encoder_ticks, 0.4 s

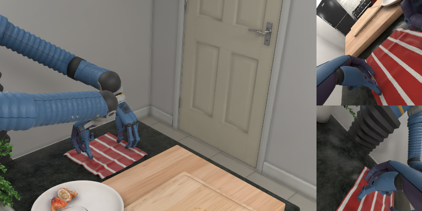R joints 96 51 -112 108 124 -70 -93, 569 -217 963, 3 -2 -100, -74 67 -4, 38, tips 15 15 144, 24 68 142, 6 67 142, -9 32 70. L joints 54 21 -63 102 43 -75 26, 690 -86 930, -3 3 -100, -75 66 4, 38, tips 15 -15 144, 24 -68 142, 6 -68 142, -9 -32 71. Torso joints 471. Camera 818 -1485 1777, 0 90 -44, 100 2 3
3135,2627,775,3282,3463,1251,993,38,15,15,144,24,68,142,6,67,142,-9,32,70,2663,2291,1329,3206,2538,1195,2348,38,15,-15,144,24,-68,142,6,-68,142,-9,-32,71,471

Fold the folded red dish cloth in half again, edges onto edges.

3111,2618,766,3268,3448,1269,977,38,15,15,144,24,68,142,6,68,142,-9,32,70,2664,2291,1329,3206,2539,1193,2349,39,14,-15,144,23,-70,143,6,-68,142,-9,-31,70,469
